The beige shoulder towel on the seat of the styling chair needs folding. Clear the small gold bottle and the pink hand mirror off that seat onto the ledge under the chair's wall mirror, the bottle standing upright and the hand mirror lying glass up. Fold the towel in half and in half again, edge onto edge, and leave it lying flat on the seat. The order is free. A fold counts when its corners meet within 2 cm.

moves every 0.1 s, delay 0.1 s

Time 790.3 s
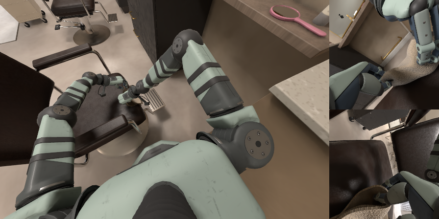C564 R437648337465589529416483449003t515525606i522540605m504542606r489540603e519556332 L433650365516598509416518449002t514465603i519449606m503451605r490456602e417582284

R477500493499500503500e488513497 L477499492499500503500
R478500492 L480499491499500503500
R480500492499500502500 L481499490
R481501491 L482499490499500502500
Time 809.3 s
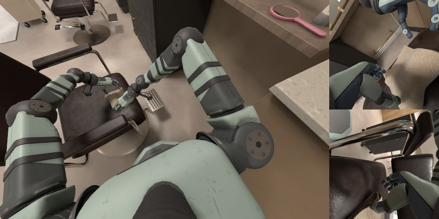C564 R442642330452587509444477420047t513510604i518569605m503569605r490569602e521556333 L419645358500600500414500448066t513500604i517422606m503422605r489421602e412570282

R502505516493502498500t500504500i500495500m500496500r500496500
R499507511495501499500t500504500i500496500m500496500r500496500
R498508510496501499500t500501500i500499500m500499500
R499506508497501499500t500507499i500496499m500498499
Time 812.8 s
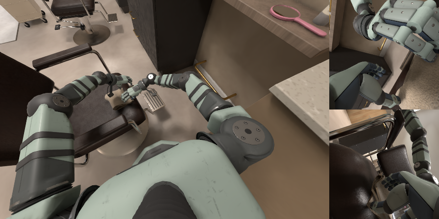C564 R443652345438577483446443439049t513509604i518571605m503570605r489571602e529594333 L435652373486596526414501449066t513500604i517422606m503422605r489421602e422571288

hold
L500499499500500501500
hold
Rt500498501 L500499499
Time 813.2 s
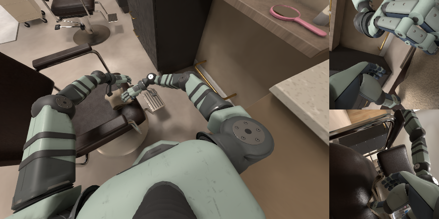C564 R443652345439577483446443439049t513509604i518571605m503570605r489571602e529594333 L434652374485595526414500449066t513500604i517422606m503422605r489421602e423572288

hold
L501499498
R500501498 L504498495
L506498492
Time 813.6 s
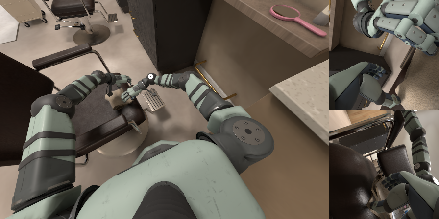C564 R443652345439577483446443439049t512509605i518571605m503570605r489571602e529594333 L435652373485595526414500449066t513500604i517422606m503422605r489421602e422571288

L505500493
L501502497
Rt501497499 L500503499
L500503499
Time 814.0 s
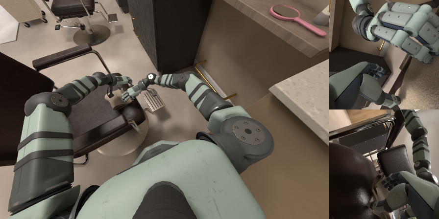C564 R443652345439577483445443439049t512509605i518571605m503570605r489571602e529594333 L436653372485595526414500449066t513500604i517422606m503422605r489421602e422569288

L498502501
Rt501496500 L496500502
L495499502
L495500502
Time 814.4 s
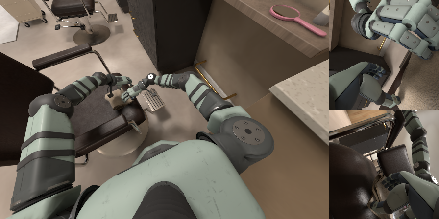C564 R443652345438577483446443439049t512508604i518571605m503570605r489571602e529594333 L434653373485595526414500449065t513500604i517422606m503422605r489421602e422571288

L497500501
hold
hold
Lt499501501
Rt502496500
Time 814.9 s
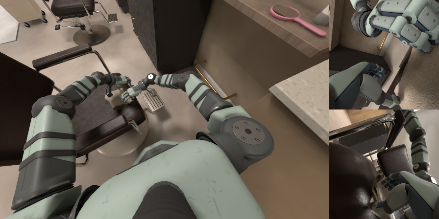C564 R443652345438577483446443439050t512508604i518571605m503570605r489571602e529594333 L433653373485595526414500449066t513500604i517422606m503422605r489421602e422573288

L499500500
hold
hold
Lt500500499
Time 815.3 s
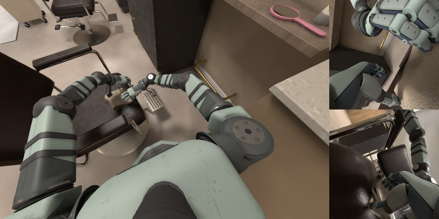C564 R443652345438577483446443439050t513508604i518571605m503570605r489571602e529594333 L433653373485595526414500449066t512501605i517422606m503422605r489421602e423573288

hold
L501499498t501499499
L503498496
Rt502496501 L504497495
L503498497
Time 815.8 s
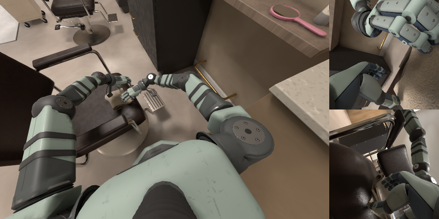C564 R443652345438577483446443439050t513508604i518571605m503570605r489571602e529594333 L434653372485595526414500449065t512500604i517422606m503422605r489421602e422571288

L501501498
L501504499
L500503499
L500502499
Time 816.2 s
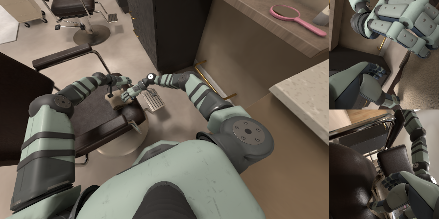C564 R443652345438577483446443439050t513508605i518571605m503570605r489571602e529594333 L434654372485595526414500449066t513500604i517422606m503422605r489421602e422572288

Rt501496499 Lt500500501
hold
hold
hold
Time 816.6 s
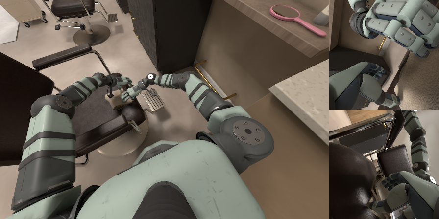C564 R443652345438577483446443439050t513508604i518571605m503570605r489571602e529594333 L434654372485595526414500449066t512500605i517422606m503422605r489421602e422572288

L497499502
L494499504
L493499504
L494499503
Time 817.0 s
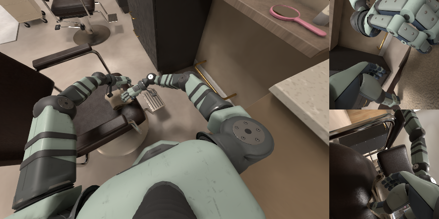C564 R443652345438577483446443439050t513508604i518571605m503570605r489571602e529594333 L433654374485595526414500449065t513500605i517422606m503422605r489421602e423575288

L494499503t500501499
L495500502
L497499501
hold
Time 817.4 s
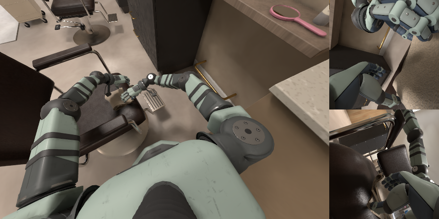C564 R443652345438577483446443439050t513508604i518571605m503570605r489571602e529594333 L430654375485595526414500449066t513500604i517422606m503422605r489421602e423578288

hold
hold
R503495498503495501500 L500495500
R505490498507490503500t502498501i500499500r500499500 L499491501
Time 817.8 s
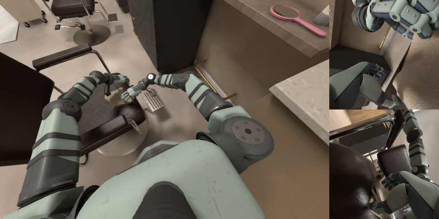C564 R444651345439577482447444436051t513507604i518571605m503570605r489571602e529594333 L430653375485595526414500449066t513500604i517422606m503422605r489421602e424578288

R505492498510488505500t501499501 L499489501
R504497497511487506500t500502500m500499500 L500489500
R504501497511486505500t499503500i500498500r500497500 L503485496
R504502497511486505500t499508499i500496500m500498500r500494500 L506481493
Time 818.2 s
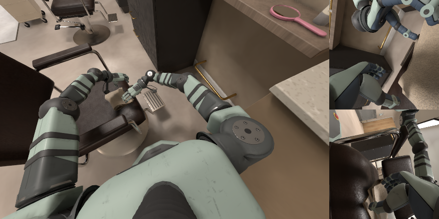C564 R446650344436575482466452420050t514507605i518570605m503570605r489570602e526596331 L430649376485595526414500449066t513500604i517422606m503422605r489421602e423573288

R504501497511486505500t499501500i500499500r500499500 L505486494
R504501497511486505500i500499500m501500500
R503502499511487505500t499500500i500501500m500499500r500502500
R503502499511487505500t500502500i500499500r500499500
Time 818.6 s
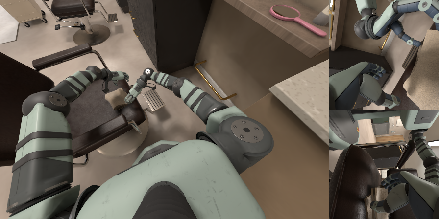C564 R447651344434573481487464408046t513509605i518568605m504569605r489568602e521599328 L431645374485595526414500449066t513500604i517422606m503422605r489421602e422568288

R504502499512486505500t500504500i500498500r500499500
R504501499512486505500t500501500i500499500m500499500r500499500
R504502499511487505500t500503500i500498500
R503502500510488505500t500501500i500500501m500499500
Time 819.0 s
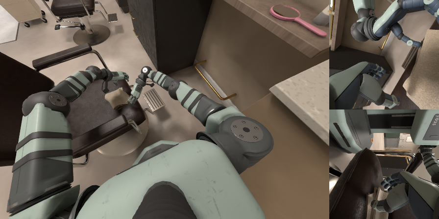C564 R448652344432571480509480402042t513512605i518566605m503568605r490568602e517600326 L431645374485595526414500449066t513500604i517422606m503422605r489421602e422568288

R501503499507492503500i500501500
R500504498t500499500i500501500
R500505498e498500499
R500505498e498500499
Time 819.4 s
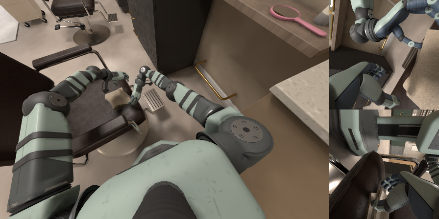C564 R448655344432570479516486402042t513512605i518567605m503567605r490567602e515600324 L431645374485595526414500449066t513500604i517422606m503422605r489421602e422568288

Re499501499
hold
hold
hold
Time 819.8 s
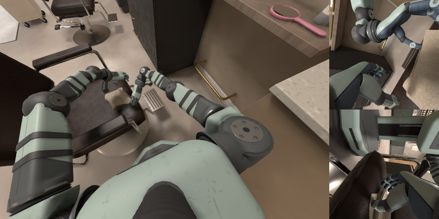C564 R448655344432570479516486402042t512512605i517567605m503567605r490567602e515600324 L431645375485595526414500449066t513500604i517422606m503422605r489421602e422568288

R500500499t500501500r500497500
R500500500t501505500i500497500m500499500r500494500e498498499
R501500500t501511498i500493499m500497499e498498501
R501500500t501511498i500492499m500496499r500496500e498499499
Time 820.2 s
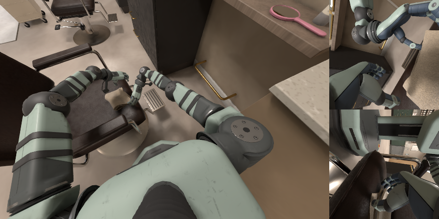C564 R448656345432570479516486402033t512519604i517564605m503565605r490562602e514599324 L431645375485595526414500449066t513500604i517422606m503422605r489421602e422568288

R500500500t502514497i500490499m500494499r500497500e495500497
R500500500t502513498i500490499m500494500r500497500
R501501500t501510498m500495500r500496500
R501501500t501508498i500493499m500495500r500495500
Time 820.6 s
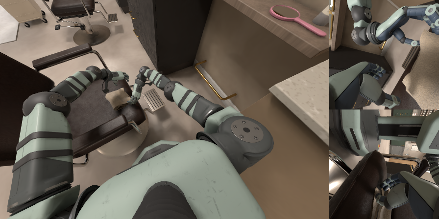C564 R447656346432570479516486402014t514531602i517557604m503559604r490559602e512599324 L431645375485595526414500449066t513500604i517422606m503422605r489421602e422568288

R501500500t500506498i501493498m500495499r500495500
Ri501493499m500495499r500496500e498496501
Rt500503499i501494499r500497500
Rt500503500m500497500r500497500
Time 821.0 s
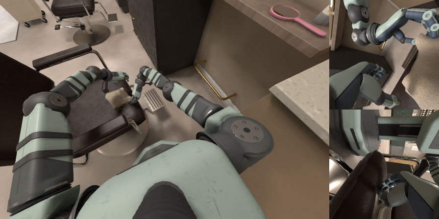C564 R447656347432570479516486402003t514536600i517550603m503554604r490553602e511598323 L431645375485595526414500449066t513500604i517422606m503422605r489421602e422568288

Ri500497500m500497500
Rt500501500r500497500
Rt500498501i500500501m500498500r500497500
Rt499496502i500501501r500497500
Rt499495502i500502501
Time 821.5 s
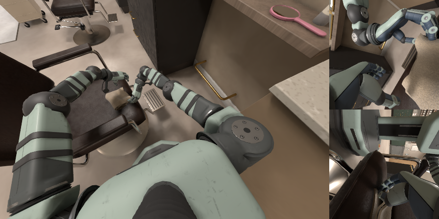C564 R447656347432570479516486402001t514537601i517548603m503552604r490550602e511598324 L431645375485595526414500449066t513500604i517422606m503422605r489421602e422568288

Rt499495502m500500501r500498500
Rt500495502i500503501
hold
Rt500497501
